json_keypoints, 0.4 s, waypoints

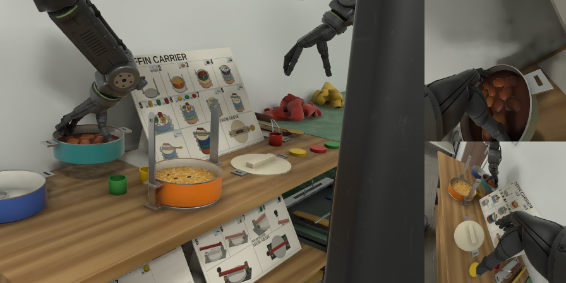R 517 -155 242, 0 0 -100, 28 96 0, 81, tips 13 -10 103, 18 89 104, 3 89 105, -11 90 102, -24 88 86. L 513 363 93, 4 -2 -100, -69 -73 -1, 81, tips 4 24 93, 17 -110 90, 4 -112 90, -10 -111 88, -26 -105 69. Base. Camera -537 379 414, 92 -26 -29, -26 -96 3
{"right": {"points": [516.8, -154.8, 362.1, 502.7, -203.4, 242.2, 531.1, -106.8, 242.0], "thumb": [12.6, -10.3, 103.3], "index": [17.7, 89.0, 104.3], "middle": [3.3, 89.5, 105.3], "ring": [-10.5, 89.9, 102.2], "little": [-23.7, 87.8, 85.8]}, "left": {"points": [508.4, 365.0, 212.4, 478.1, 326.1, 92.0, 547.3, 399.0, 93.0], "thumb": [4.2, 23.7, 93.4], "index": [17.4, -109.9, 90.1], "middle": [3.6, -111.6, 90.3], "ring": [-10.0, -110.9, 87.9], "little": [-25.9, -105.4, 69.5]}, "base": [0.0, 0.0, 0.000]}

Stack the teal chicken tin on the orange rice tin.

{"right": {"points": [516.2, -154.7, 362.5, 502.2, -203.2, 242.6, 530.6, -106.7, 242.4]}, "left": {"points": [469.0, 365.0, 258.0, 427.6, 336.8, 137.9, 514.8, 387.1, 138.2], "thumb": [14.2, 50.2, 64.4], "index": [21.3, -118.8, 82.6], "middle": [-0.3, -118.6, 85.3], "ring": [-11.9, -127.8, 69.9], "little": [-26.2, -105.6, 69.0]}}
